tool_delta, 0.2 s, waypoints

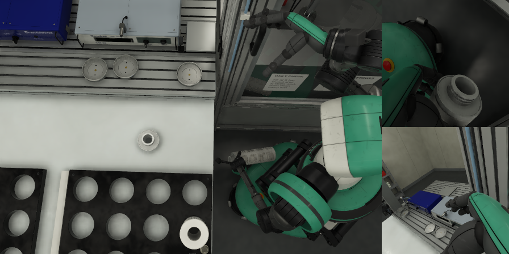R 145 607 335, -81 55 -20, -31 -11 94, 96, tips 15 -12 123, 21 106 124, 4 106 125, -13 107 122, -28 104 102. L 260 1708 253, 28 71 65, 3 -68 73, 74, tips 16 -4 125, 21 -94 126, 4 -92 125, -13 -87 122, -27 -89 109. Camera 2061, 0 97 25, 100 0 0

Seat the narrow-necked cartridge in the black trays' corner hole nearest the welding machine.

R500500500 L505509495493500513485t501465496i499519500m501511499r500503500l500498500
